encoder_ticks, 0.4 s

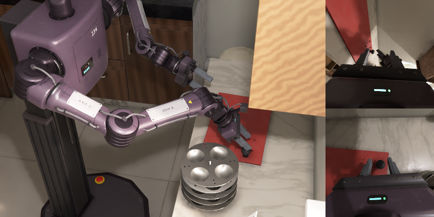R joints 70 2 -85 60 -45 -38 -72, 653 109 84, 59 20 -78, 32 -95 0, 46. L joints -45 70 -14 133 39 -16 -47, 443 268 145, 96 -14 -26, 26 -4 97, 60. Torso joints 780. Base. Camera 931 -1078 1387, -33 65 -69, 91 41 -4
2845,2070,1085,2734,1538,1611,1230,46,1536,2839,1894,3556,2491,1864,1510,60,780,0,0,2048

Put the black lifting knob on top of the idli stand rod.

2837,2066,1074,2721,1558,1618,1221,46,1536,2838,1893,3555,2491,1866,1509,60,780,0,0,2048
